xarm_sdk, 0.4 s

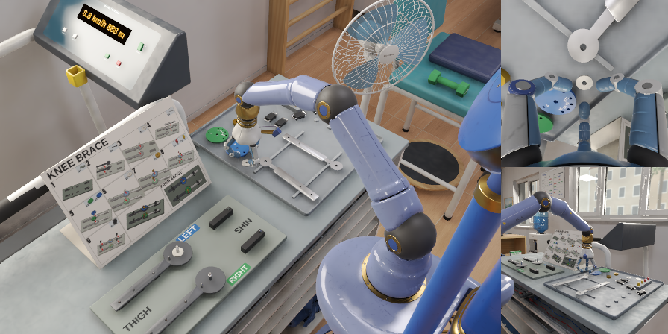R 632 -103 31, 0 0 -100, -11 99 0, 40, tips 0 -28 133, 24 13 132, -25 14 132. Base. Camera -87 742 1138, 44 -53 -72, -76 -65 1
arm.set_servo_cartesian([632.4, -102.8, 30.8, 179.9, 0.1, -173.6])
arm.set_gripper_position(240)
arm.move_thumb(0.0, -28.3, 132.6)
arm.move_index(24.0, 13.4, 132.4)
arm.move_middle(-24.6, 14.0, 132.2)
base.move(0.0, 0.0, 0.0)

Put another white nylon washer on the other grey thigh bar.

arm.set_servo_cartesian([633.2, -102.1, 20.8, 179.9, 0.1, -173.6])
arm.set_gripper_position(239)
arm.move_thumb(0.0, -28.2, 132.6)
arm.move_index(24.0, 13.6, 132.3)
arm.move_middle(-23.8, 13.3, 132.1)
base.move(0.0, -0.1, 0.0)
